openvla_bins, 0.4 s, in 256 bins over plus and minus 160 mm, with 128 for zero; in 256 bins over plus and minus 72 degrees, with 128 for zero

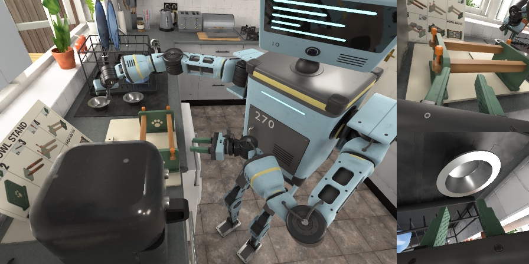R -528 -221 1141, -54 24 81, -76 26 -59, 45. L -15 50 822, -97 -4 23, 20 -64 74, 40. Base. Camera 708, 5 -76 -65

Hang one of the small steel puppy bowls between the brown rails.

135 137 148 128 128 128 94 128 128 128 128 128 128 92 128 128 128
